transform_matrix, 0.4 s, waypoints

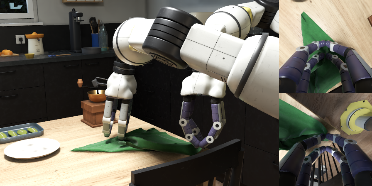R 561 75 808, -1 10 -99, -99 -16 0, 0, tips 29 -11 236, 29 13 235, -29 11 236, -29 -9 236. L 901 118 796, 16 7 -98, 43 -90 0, 0, tips 29 10 235, 29 -9 236, -29 -13 237, -29 11 235. Camera 131 1174 1232, 51 -83 -21, -85 -52 -2
right matrix: 0.157 -0.987 -0.014 0.561 -0.982 -0.158 0.100 0.075 -0.101 -0.002 -0.995 0.808; gripper: 0.000; thumb: 0.029 -0.011 0.236; index: 0.029 0.013 0.235; middle: -0.029 0.011 0.236; ring: -0.029 -0.009 0.236
left matrix: 0.890 0.426 0.160 0.901 0.420 -0.905 0.074 0.118 0.176 0.001 -0.984 0.796; gripper: 0.000; thumb: 0.029 0.010 0.235; index: 0.029 -0.009 0.236; middle: -0.029 -0.013 0.237; ring: -0.029 0.011 0.235

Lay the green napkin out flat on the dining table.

right thumb: 0.030 0.002 0.230; index: 0.029 -0.005 0.227; middle: -0.029 -0.008 0.227; ring: -0.029 0.010 0.227
left matrix: 0.891 0.426 0.160 0.901 0.419 -0.905 0.074 0.118 0.176 0.001 -0.984 0.796; gripper: 0.023; thumb: 0.029 0.029 0.235; index: 0.029 -0.030 0.234; middle: -0.029 -0.031 0.235; ring: -0.029 0.032 0.235
